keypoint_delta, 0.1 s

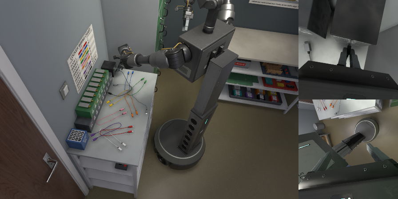R 310 869 1414, -8 83 -55, 3 55 83, 110. L -223 1290 1394, -45 89 8, 17 0 99, 11. Base. Camera 1348, 3 77 63, 100 -5 0

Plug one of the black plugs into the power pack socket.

R500500500 L492500501498500491502500512 B500500500
